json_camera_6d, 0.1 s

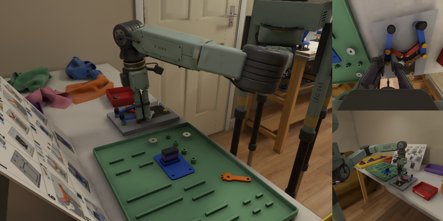R -78 2 827, 9 87 49, -35 -43 83, 14. Camera 436, 1 -89 -45
{"arm": {"position": [-0.078, 0.002, 0.827], "rotation": [-0.933, 0.247, -0.261, -0.347, -0.428, 0.834], "gripper": 0.014}}

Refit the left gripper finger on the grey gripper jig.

{"arm": {"position": [-0.078, 0.002, 0.828], "rotation": [-0.932, 0.262, -0.251, -0.345, -0.428, 0.836], "gripper": 0.011}}
